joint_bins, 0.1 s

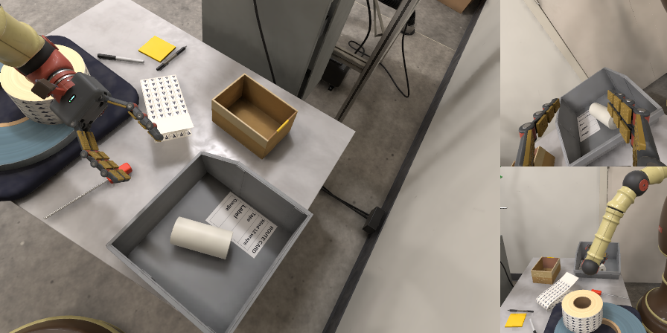R joints -31 93 5 54 -52 96 10, 574 70 667, -11 -98 -19, -84 20 -51, 94. Torso joints 230. Camera 407 -223 1200, 45 18 -87, 55 -83 11

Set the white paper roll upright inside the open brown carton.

133 128 127 125 136 127 134 182 128
